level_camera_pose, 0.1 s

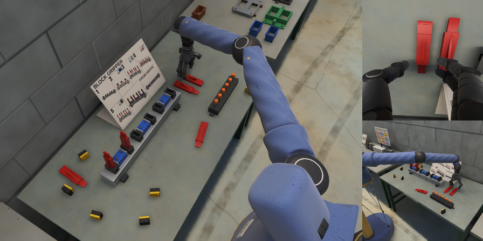R 40 1310 1283, 0 100 0, -50 1 -87, 66, tips 0 -45 177, 15 44 178, -15 44 178. Base. Camera 1379, 0 82 57, 100 0 0
R510827571500600500450501413066t500500500i500500500m500500500 B500500500

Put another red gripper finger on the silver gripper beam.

R510829571500600500450501413060t500505500i500495500m500495500
